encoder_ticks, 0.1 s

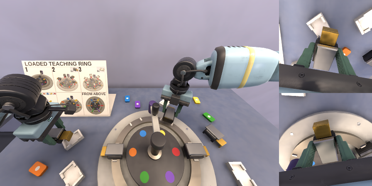R joints 142 33 -114 102 -66 76 86, 485 -145 94, -12 6 -99, -42 -91 0, 47. L joints 114 68 -76 134 -89 105 -22, 374 314 100, -1 14 -99, -100 -5 0, 47. Torso joints 362. Base. Head 0 41. Camera 214 0 450, 75 0 -66, 0 -100 0
3665,2424,749,3208,1297,2908,3027,47,3343,2820,1187,3569,1036,3247,1795,47,362,0,0,2048,2049,2519

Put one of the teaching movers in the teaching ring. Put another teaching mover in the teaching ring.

3666,2427,747,3225,1301,2893,3083,38,3349,2744,1192,3530,1068,3268,2032,38,362,0,0,2048,2050,2519
